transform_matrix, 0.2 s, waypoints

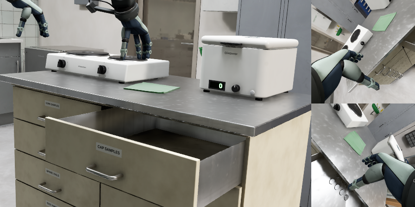R 545 -305 296, -3 -1 -100, 99 12 -3, 77, tips 13 -5 105, 18 83 106, 3 85 105, -10 84 102. L 463 33 337, 0 0 -100, -100 0 0, 81, tips 13 10 103, 18 -89 104, 3 -89 105, -11 -90 102. Camera -292 -1030 388, 78 59 -20, 61 -79 5
right matrix: -0.121 0.992 -0.028 0.545 0.993 0.121 -0.014 -0.305 -0.011 -0.029 -1.000 0.296; gripper: 0.077; thumb: 0.013 -0.005 0.105; index: 0.018 0.083 0.106; middle: 0.003 0.085 0.105; ring: -0.010 0.084 0.102
left matrix: 0.000 -1.000 0.001 0.463 -1.000 0.000 -0.001 0.033 0.001 -0.001 -1.000 0.337; gripper: 0.081; thumb: 0.013 0.010 0.103; index: 0.018 -0.089 0.104; middle: 0.003 -0.089 0.105; ring: -0.011 -0.090 0.102

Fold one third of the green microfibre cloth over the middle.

right matrix: -0.147 0.989 -0.028 0.593 0.989 0.146 -0.014 -0.272 -0.010 -0.030 -0.999 0.282; gripper: 0.072; thumb: 0.013 -0.002 0.105; index: 0.018 0.080 0.106; middle: 0.003 0.081 0.105; ring: -0.010 0.081 0.102
left matrix: 0.000 -1.000 -0.001 0.461 -1.000 0.000 0.001 0.035 -0.001 0.001 -1.000 0.337
